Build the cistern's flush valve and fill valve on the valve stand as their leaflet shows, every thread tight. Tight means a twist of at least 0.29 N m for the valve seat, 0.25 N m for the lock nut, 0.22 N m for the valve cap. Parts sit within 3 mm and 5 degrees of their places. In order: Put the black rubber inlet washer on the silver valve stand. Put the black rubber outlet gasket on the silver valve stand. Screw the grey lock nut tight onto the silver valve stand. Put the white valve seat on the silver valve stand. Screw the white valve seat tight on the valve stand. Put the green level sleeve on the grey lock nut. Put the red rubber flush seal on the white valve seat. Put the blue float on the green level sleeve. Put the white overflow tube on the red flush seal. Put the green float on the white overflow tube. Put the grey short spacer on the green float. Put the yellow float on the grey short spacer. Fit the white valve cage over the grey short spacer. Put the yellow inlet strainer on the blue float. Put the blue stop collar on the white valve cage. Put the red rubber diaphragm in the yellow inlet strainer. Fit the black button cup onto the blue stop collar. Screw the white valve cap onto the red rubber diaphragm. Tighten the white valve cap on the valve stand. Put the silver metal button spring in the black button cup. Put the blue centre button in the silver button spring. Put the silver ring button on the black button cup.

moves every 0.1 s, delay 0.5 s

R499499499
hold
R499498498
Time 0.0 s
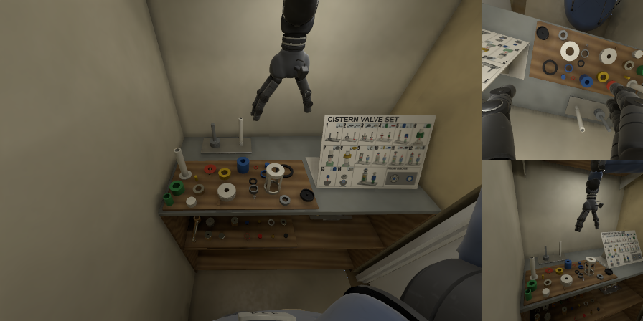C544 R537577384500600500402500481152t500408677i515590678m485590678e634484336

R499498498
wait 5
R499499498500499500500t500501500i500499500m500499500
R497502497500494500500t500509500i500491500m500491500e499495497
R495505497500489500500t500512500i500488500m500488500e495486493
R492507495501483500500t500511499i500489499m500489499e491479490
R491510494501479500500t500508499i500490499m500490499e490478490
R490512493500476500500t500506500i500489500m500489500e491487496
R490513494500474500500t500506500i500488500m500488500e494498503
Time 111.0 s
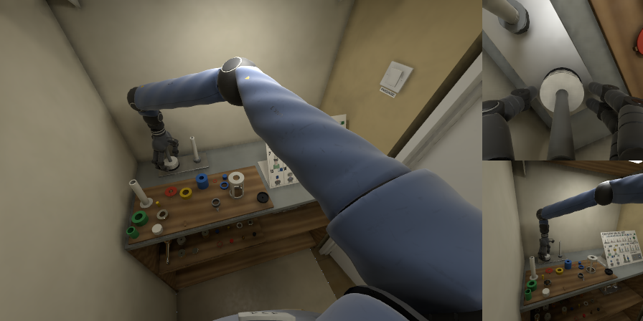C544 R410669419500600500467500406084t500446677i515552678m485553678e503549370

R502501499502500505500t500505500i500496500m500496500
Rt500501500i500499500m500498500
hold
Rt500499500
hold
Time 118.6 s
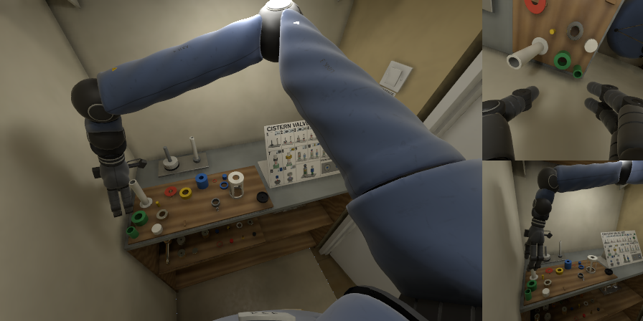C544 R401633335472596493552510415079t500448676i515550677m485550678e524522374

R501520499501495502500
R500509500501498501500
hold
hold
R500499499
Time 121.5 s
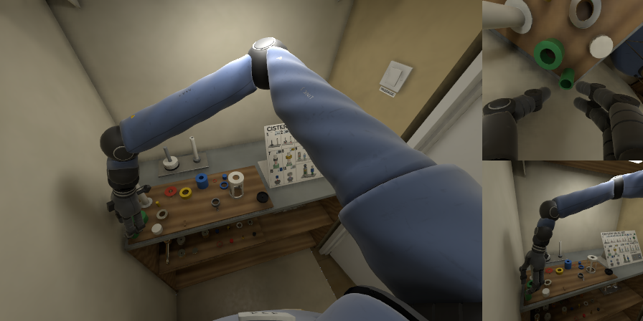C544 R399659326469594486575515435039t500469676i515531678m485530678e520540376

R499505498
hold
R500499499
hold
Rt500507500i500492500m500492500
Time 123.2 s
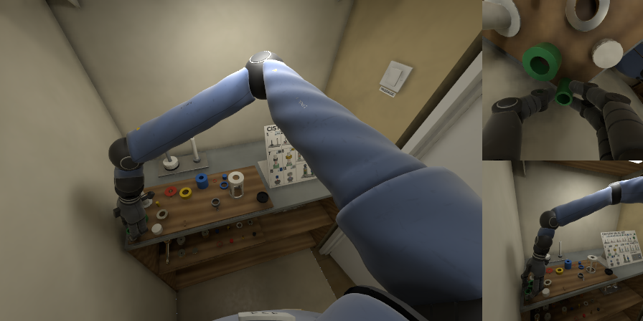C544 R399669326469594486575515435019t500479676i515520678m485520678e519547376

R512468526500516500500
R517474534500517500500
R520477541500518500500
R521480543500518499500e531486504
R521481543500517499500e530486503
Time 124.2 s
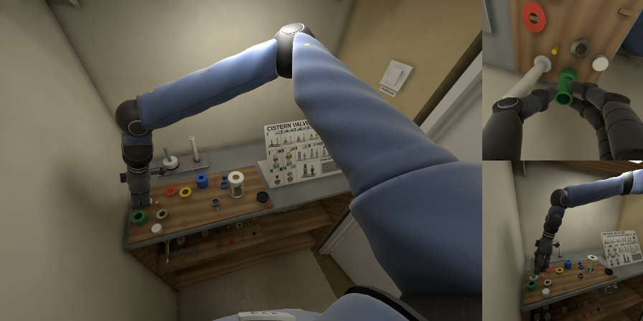C544 R409645347466594500541515410018t500479676i515519678m485520678e537532379

R519486548500518500500e519494499
R518487549500518500500e516494499
R519487550501518500500e513495499
R519486549501517499500
R520488549501517499500
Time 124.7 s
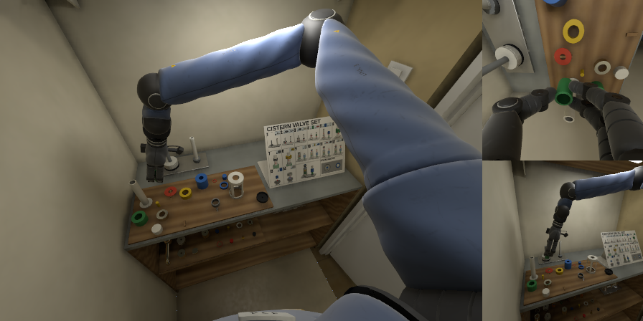C544 R421635372468594510510514402018t500479676i515519678m485520678e552526379

R519489547501518500500
R519491545501518500500
R516493541501516500500e500500500
R513496535501514499500e497500500
R509499525501511499500e497501500
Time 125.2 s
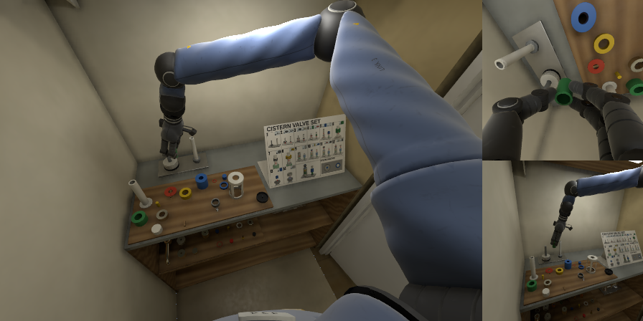C544 R432629399473594520478514403018t500479676i515519678m485520678e560523378

R505501514501507500500
R502501506501504500500
R500500502
hold
hold
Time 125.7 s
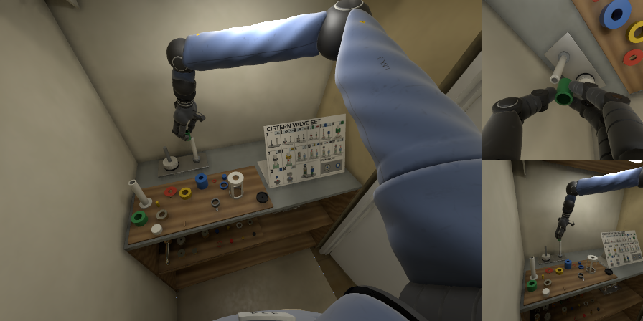C544 R442625423480594527451514414018t500479676i515519678m485520678e563522378

hold
hold
R499499499498500499500
R499501500494500497500
R499503500492500496500
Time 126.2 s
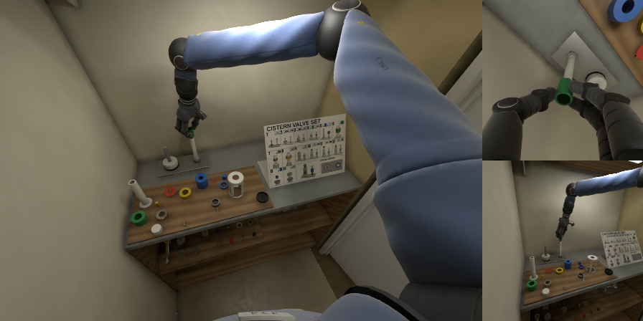C544 R444626427482594529444514418018t500479676i515519678m485520678e562522378

R499504500494500498500
R499504499
R500504498
R499503498
R499503499t500507497i500495498m500492497
R499503499t500505498i500497499m500494498
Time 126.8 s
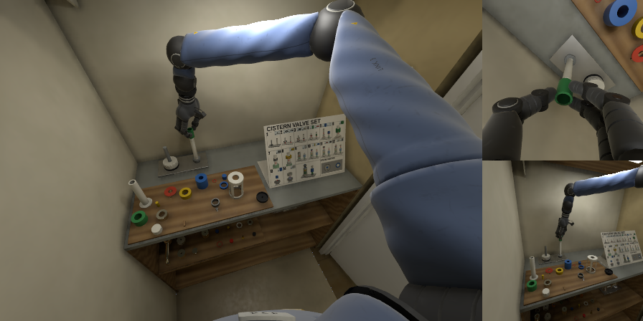C544 R444627427485596522445510417018t500479676i515519678m485520678e559523378

hold
hold
hold
hold
hold
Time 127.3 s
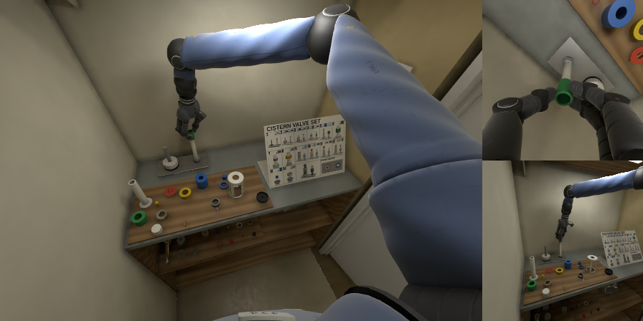C544 R444629427485597520445509417018t500479676i515519678m485520678e558525379

R499498498
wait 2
R499498499
hold
R499499499
R499507498
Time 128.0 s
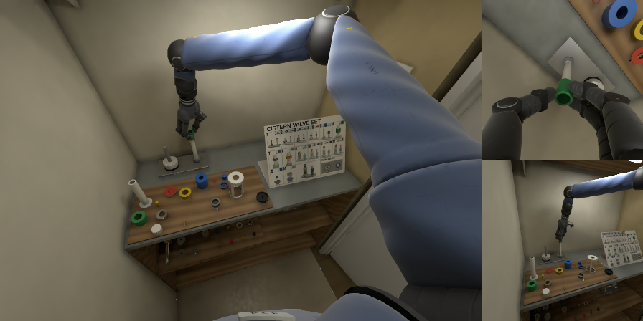C544 R444630427485597520445509417018t500479676i515519678m485520678e558525379

R498518498
R499528499
R499532499
R500533499t500507498i500496499m500493498e497519503
R500533499t500506498i500497499m500494498
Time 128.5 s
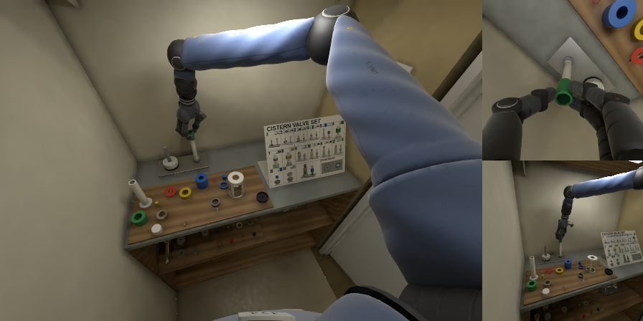C544 R444630428485597520445509417018t500479676i515519678m485520678e558525379

R500533499t500507498m500493498
R500533498t500506498
R500530498m500494498
R500524498m500493498
R500514498
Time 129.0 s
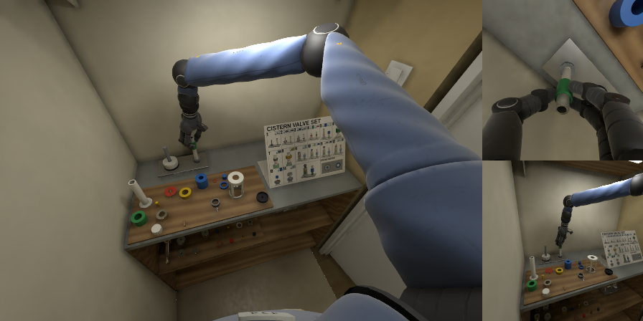C544 R443646427485597520445509417018t500479676i515519678m485520678e557533380

Rt500507498i500496499
Rt500508497m500492497
Rt500509497i500495498m500491497
Rt500507498i500496499m500493498
Rt500503499i500498499m500497499
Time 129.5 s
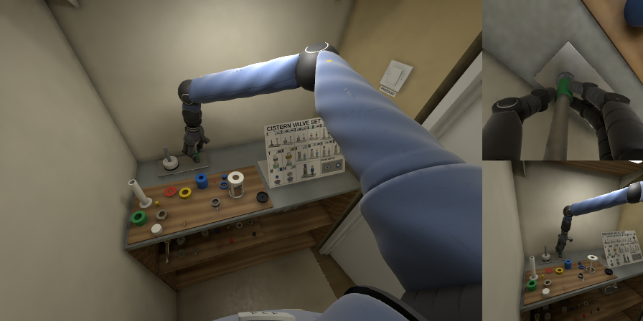C544 R444662427485597520445509417018t500479676i515519678m485520678e555544381

Rt500499500i500501500m500501500
Rt500498500i500502500m500502500
Rt500497500i500504500m500503500
R499499499t500496500i500505500m500504500
Rt500493500i500508500m500508500
Rt500495500m500506500
hold
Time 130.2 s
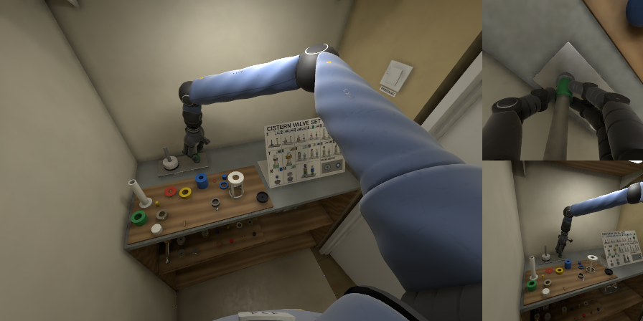C544 R444662427485597520445509417019t500478676i515519678m485521678e556544381

Rt500499500
R499498499i500501500
R499489498
R499477498
R499465499500501499500e499480498
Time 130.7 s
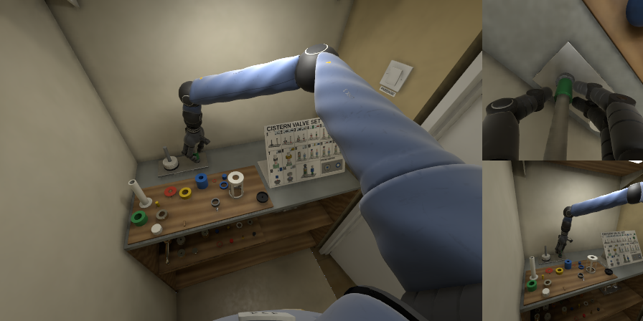C544 R444662427485597520445509417035t500470676i515527678m485528678e555545381

R499457500499502499500e497474497
R498449500499502499500
R498446500499502499500
R498450496498502499500
R497460491497503499500e491472494
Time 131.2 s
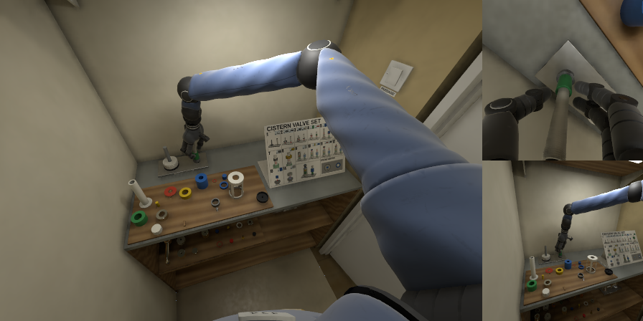C544 R443656427485597520445509417037t500470676i515529678m485529678e556542381

R491476483497504498500e483472493
R486493475497505498500e478483495
R483511467496506497500
R482521462495507497500e474508500
R481528460495507498500e471504498
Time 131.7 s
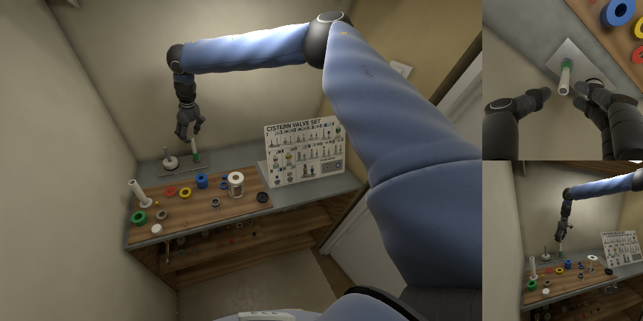C544 R443631427486597519442507419037t500470676i515529678m485529678e556527379

R482529462495508498500e473509499
R484533464495508497500e473521501
R484538466495507498500e473528502
R484541468495507498500e475533502
R485540470495507498500e475533501
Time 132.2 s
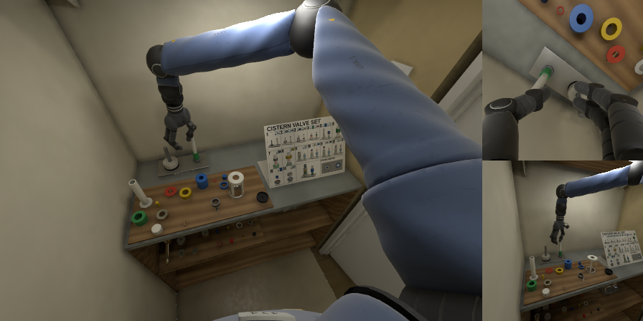C544 R436634411492599513433504425037t500470676i515529678m485529678e546521377

R487537473496506498500
R489531477497505498500
R493522483497504499500
R496515489
R498507495
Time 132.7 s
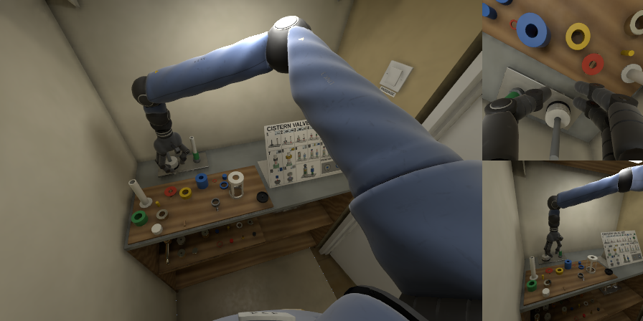C544 R427654393497600505424501435037t500470676i515529678m485529678e532530377

R499502498500500500500
hold
hold
hold
Rt500494502i500506502m500506501
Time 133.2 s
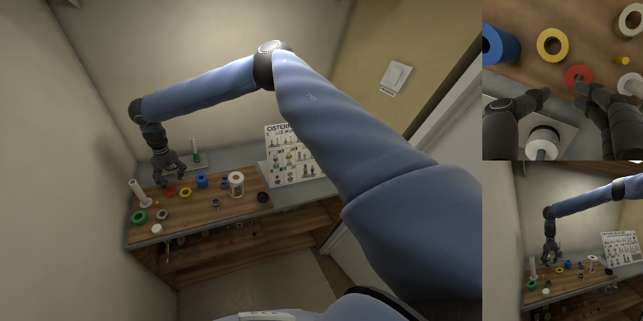C544 R424667384500600500419500441037t500470676i515529678m485529678e525542377

Rt500476506i500523505m500524505
Rt500456505i500545504m500542504
Rt500449498i500549499m500545499
Rt500462494m500537495
Rt500481494i500520495m500522495
Rt500493497
hold
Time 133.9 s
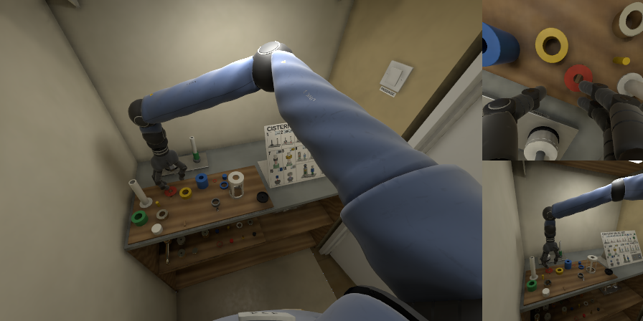C544 R423667384500600500419500441068t500454681i515544682m485544682e524542377

Rt500502500i500499500m500499500
Rt500511500i500489500m500490500
Rt500513500i500489500m500489500
Rt500511499i500490499m500490499
Rt500508499i500490499m500490499
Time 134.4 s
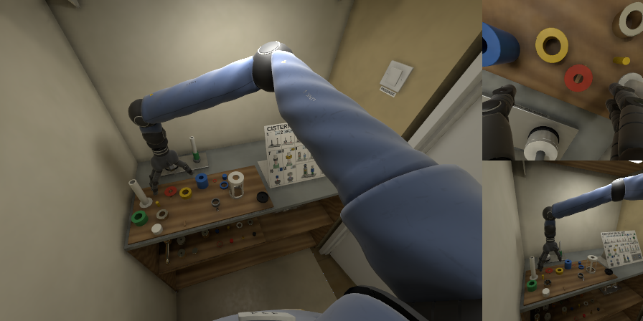C544 R423667384500600500419500441152t500408677i515589678m485589678e524542377

Rt500506500i500489500m500489500
Rt500506500i500488500m500489500
Rt500506500i500488500m500488500
Rt500507500i500489500m500489500
Rt500508500i500488500m500488500
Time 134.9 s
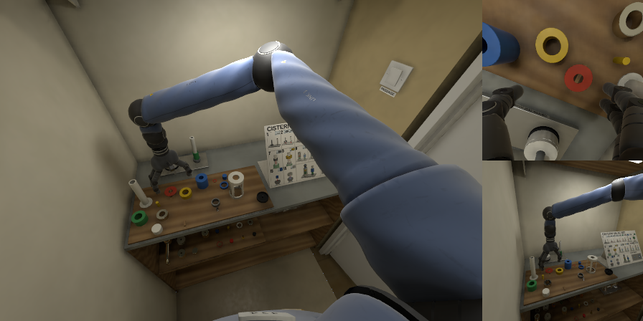C544 R423667384500600500419500441131t500423676i515576678m485576678e525542377

Rt500508500i500488500m500488500
Rt500509500i500488497m500488498
Rt500509500i500488491m500488492
Rt500509500i500494495m500495497
Rt500509500i500497495m500496494
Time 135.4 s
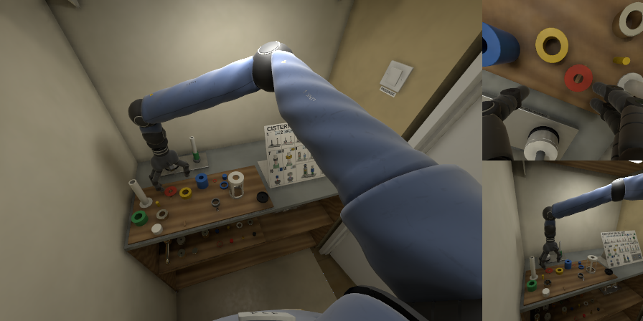C544 R423667384500600500419500441103t500433677i515558678m485559678e525542377

Rt500512493
Rt500503498i500499499m500499499
Rt500503501i500497498m500497498
R499499498t500503496i500500499m500500499
R498501493t500505498i500499500m500499500
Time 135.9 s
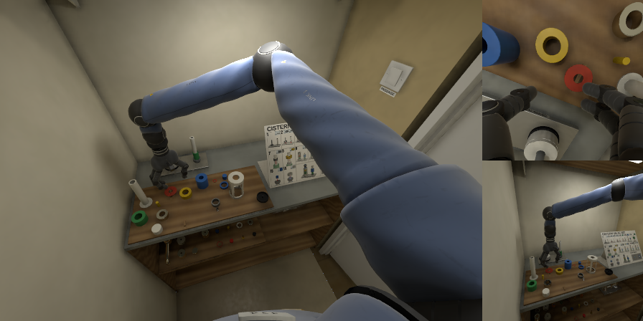C544 R423667384500600500419500441073t500446677i515541672m485543673e524542377

R496505487t500506498i500498500m500498500
R494508484t500501496i500501500m500501499
R494510483m500501499
R495509486
R496506490
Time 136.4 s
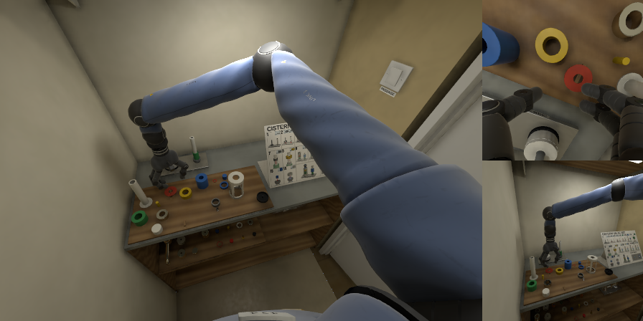C544 R423668384500600500419500441060t500456672i515539669m485539669e524542377

R498502494
R499500497
hold
hold
hold
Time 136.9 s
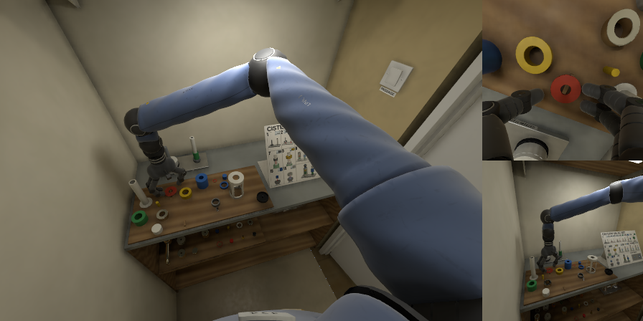C544 R421672377500600500419500441059t500458667i515540669m485540669e522546377

R500500499
R500501498
R499502498
R499502498
R499502499
R500502499
R500502499
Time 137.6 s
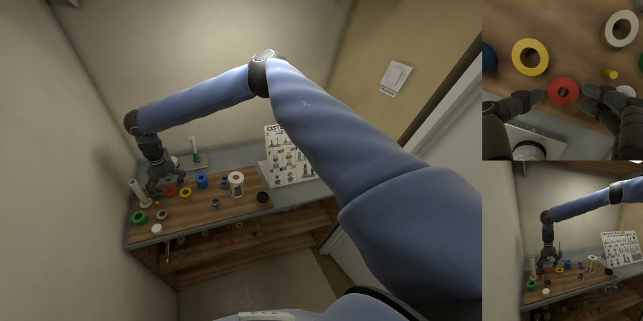C544 R421673376500600500419500441060t500458667i515540669m485540669e521547377

R499503499
R499503499
R499503498
R500503498
R500499499
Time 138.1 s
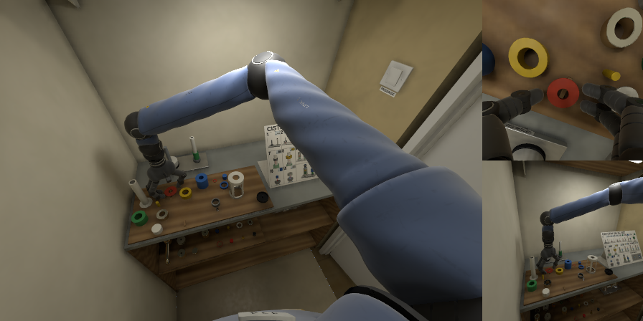C544 R421675376500600500419500441060t500458667i515540669m485540669e521548377

Rt500500501
R499499499
hold
hold
hold
R499501498t500502498i500497495m500497495
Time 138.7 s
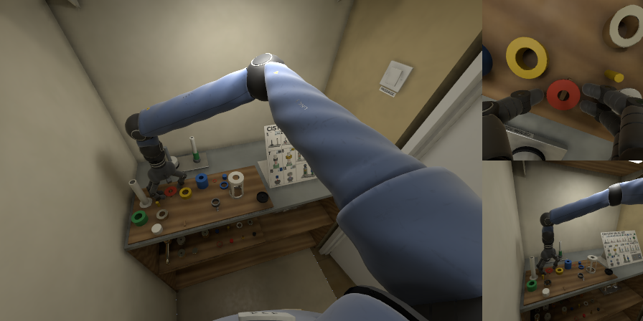C544 R421676376500600500419500441059t500458667i515540669m485540669e521549377

R499503498t500511491i500489491m500490491
Rt500507497i500499500m500499500
Rt500503499i500500502m500500502
Rt500499501i500501502m500501502
hold
Rt500501500m500498499
Rt500503499i500498498m500498498
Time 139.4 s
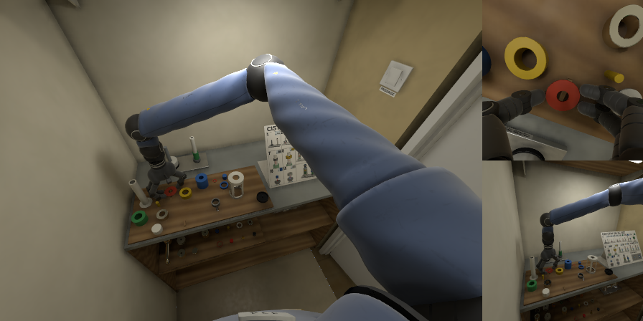C544 R421677376500600500419500441047t500464663i515534663m485534663e521549377

Rm500497499
Rt500503498i500497498m500497498
Rt500504498
Ri500497499m500497498
Rt500504498i500497498
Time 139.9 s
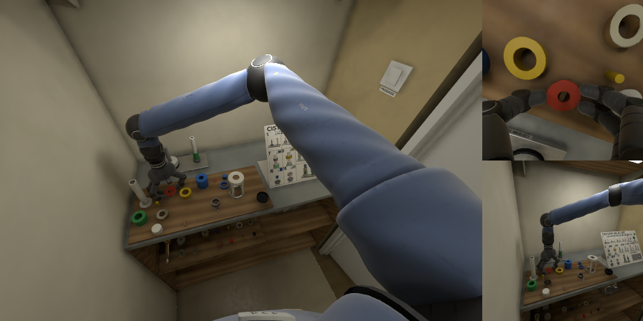C544 R421677376500600500419500441049t500464663i515535665m485535665e521549377

Ri500496498m500498498
hold
Rt500503498i500496498m500498498
R500496499
R500492500i500496498
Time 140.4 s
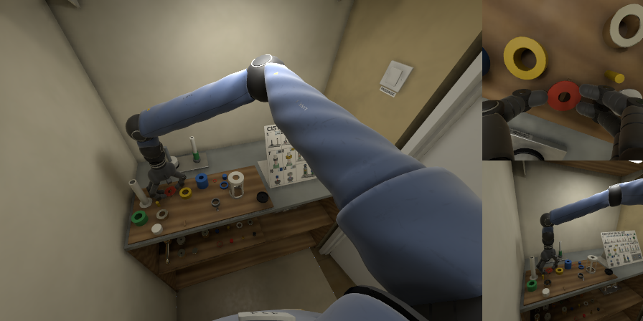C544 R421677376500600500419500441045t500466661i515535664m485533663e521549377

R500485501t500505497i500493496m500495497
R499478503t500506497
R497471509t500507497m500494497
R495467515500499499500e493469495
R494465522500498499500e489459492
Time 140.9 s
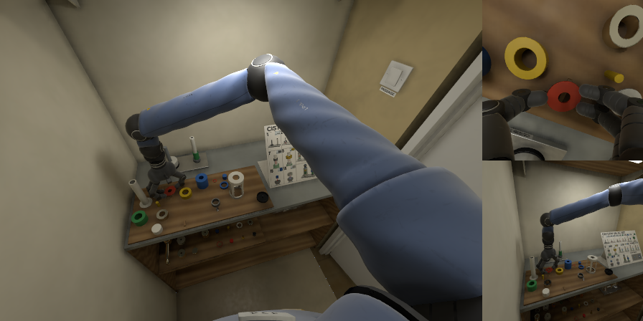C544 R421676376500600500419500441045t500466660i515534663m485533662e521549377

R494463526e493466493
R493464530500499500500e494477494
R492468534500498500500
R490472538
R488478539500499500500
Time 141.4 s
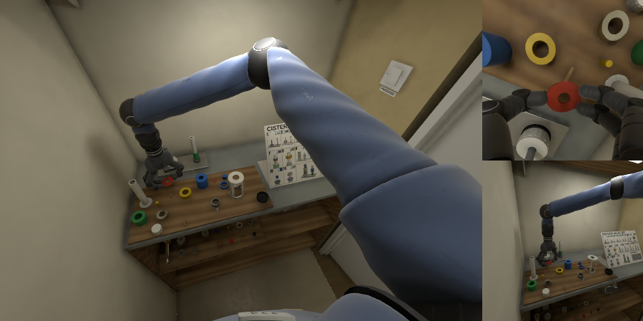C544 R419663381500600500420500440044t500466659i515533661m485532661e521540376

R487483539501499500500
R488486537501498500500
R491490531
R492493525
R494497516
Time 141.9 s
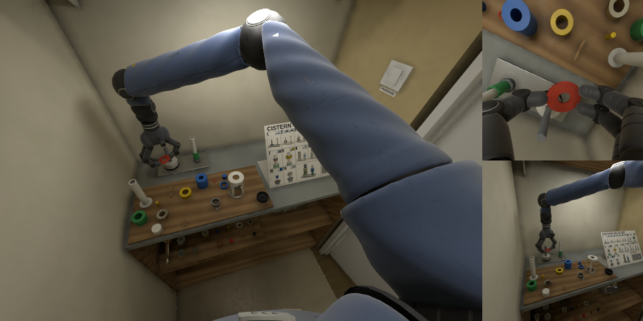C544 R416646400500600499422500438044t500466659i515533661m485532661e517526373

R497499508
R499499503
R500499500501499500500
hold
R500499498501500500500
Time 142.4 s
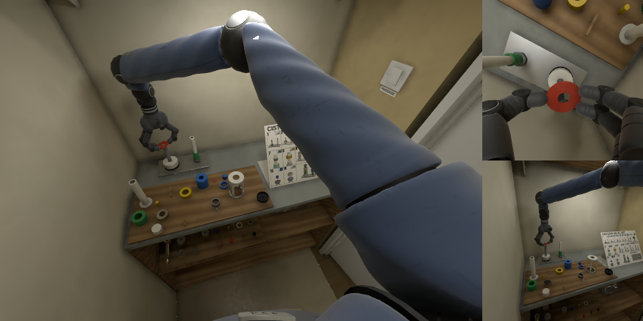C544 R411641417500600499423499436044t500466659i515533661m485532661e506526369

Re495499498
hold
hold
hold
Ri500495499m500493497
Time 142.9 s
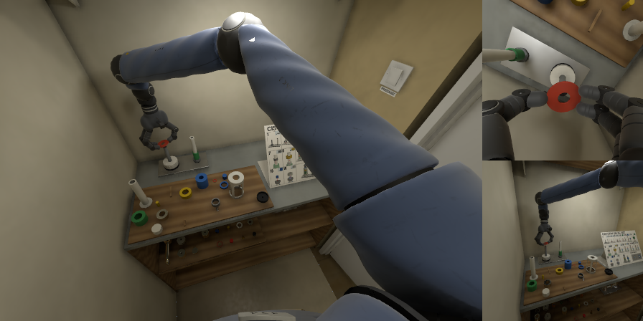C544 R410641419500600500423500436044t500466659i515533661m485532661e504527368

hold
R501499499
hold
R500499499
hold
hold
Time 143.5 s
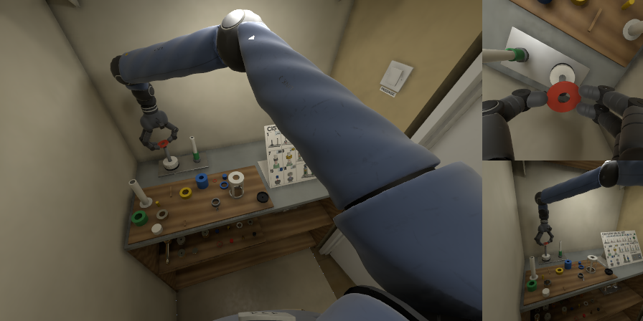C544 R410641419500600500423500436044t500466659i515533661m485532661e504526368

R500499499499500502500
R501500499497500507500
R502501500495500510500
R503501500495500511500
R502501500496500509500
R501502499498500505500
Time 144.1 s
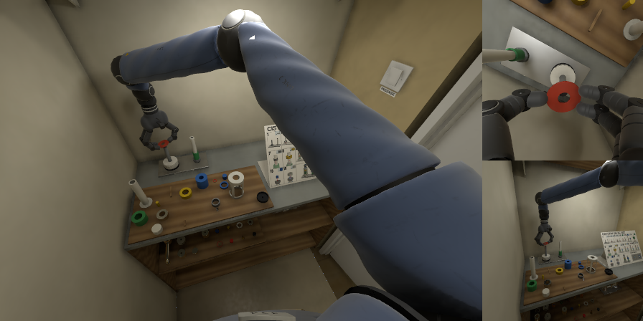C544 R410641419500600500423500436044t500466659i515533661m485532661e504526368

R499503498
R498504498
R499504498
R500504499
R500505499
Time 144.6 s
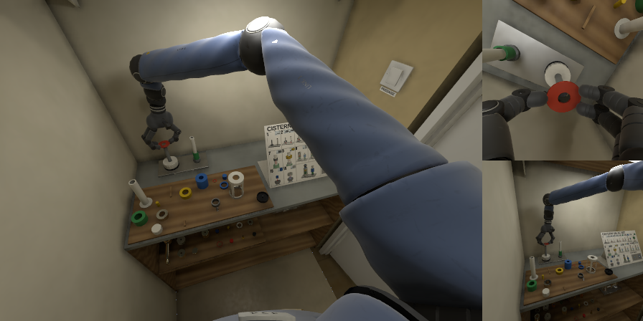C544 R411642419486599494424485436044t500466659i515533661m485532661e518530373

R500505499
R500504498
R499504498t500506499m500493496
R499503498
hold
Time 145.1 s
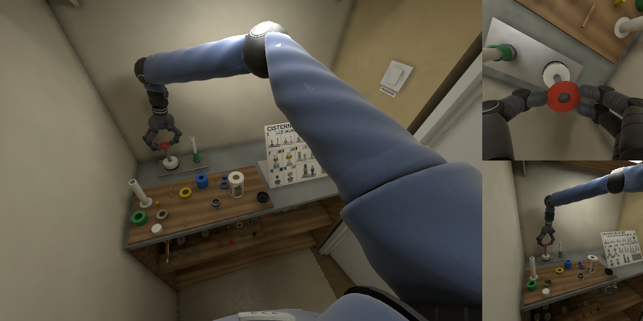C544 R411645419484598493425483436044t500466659i515533661m485532661e519532374

hold
hold
hold
hold
hold
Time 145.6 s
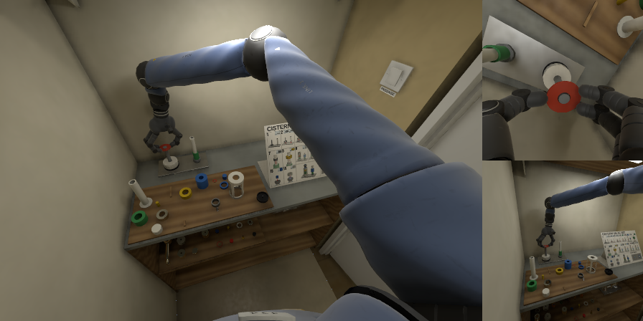C544 R411648419484598493425483436044t500466659i515533661m485532660e519534375

hold
R499506499
R499515499
R499523498
R500527498
R500528498
R499526498
R499521498
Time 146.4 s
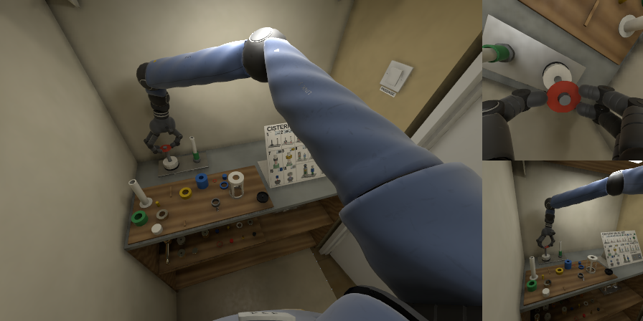C544 R411650419484598493425483436044t500466659i515533661m485532660e519535375

R500515499e496511500
R500508499e495506499
R500502499
Rt500505498i500497499m500494497
Rt500503499i500498499m500496498
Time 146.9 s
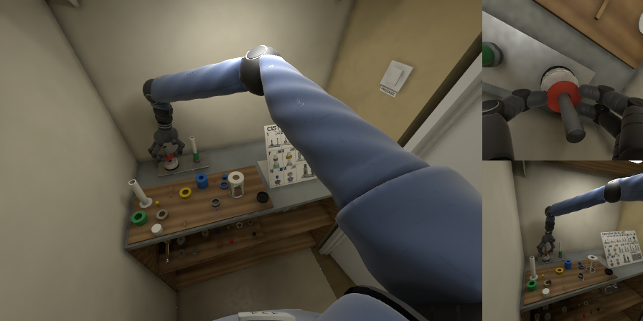C544 R410664419484598493425483436044t500466659i515533661m485532660e517544375

Rt500502499m500497499
R499497499t500501500i500499500m500499500
R500494498500501500500t500499500i500501500m500501500
R505489494500504500500t500498500i500502500m500502501
R512486489501507499500t500497501i500503501m500504503
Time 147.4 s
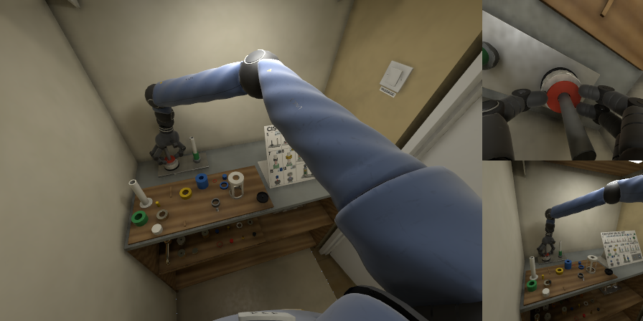C544 R411667419484598493425483436044t500466659i515533661m485533660e517546375

R523485481501511497500t500496504i500504504m500504505
R532485474501515496500t500493510i500507511m500507512
R538486471502518496500i500506509m500504508e541491508
R541488469502519496500m500503505e539491506
R542490468501519495500t500497503e534492504
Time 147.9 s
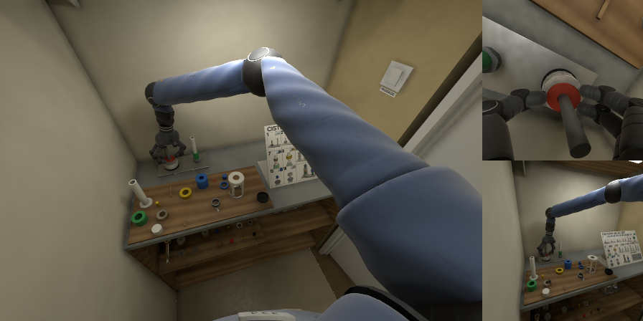C544 R412665418484599494422484440048t500464659i515534661m485534661e519545376

R543493468500519495500t500500501
R542494469501519495500t500501499e529494502
R541497470501519495500e521482499
R535500474501516495500t500499500e514481498
R528502479500513496500t500499500
